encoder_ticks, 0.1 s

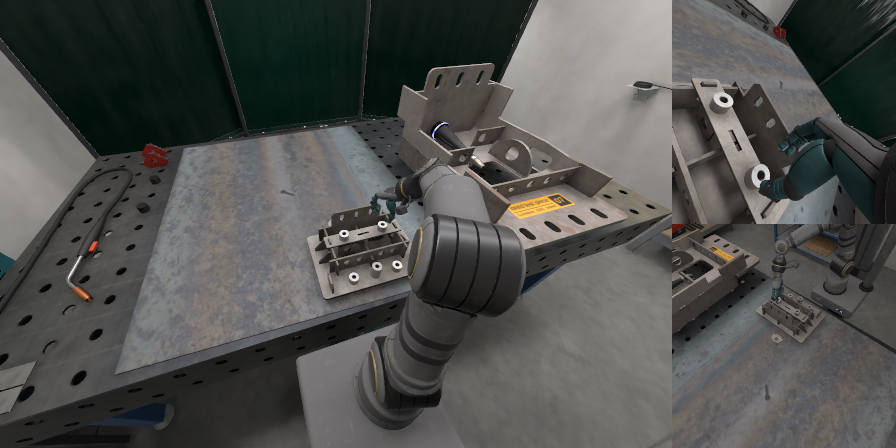R joints 15 3 -20 111 40 51 -76, 437 -145 153, -1 0 -100, 94 35 -1, 46, tips 12 10 104, 17 68 105, 3 69 105. Torso joints 505. Base. Camera 15 134 628, 65 -21 -73, -30 -95 0
2214,2080,1821,3312,2504,2624,1178,46,12,10,104,17,68,105,3,69,105,505,0,0,2048

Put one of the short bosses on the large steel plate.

2225,2093,1816,3340,2541,2607,1117,46,13,10,104,17,68,105,3,69,105,505,0,0,2048
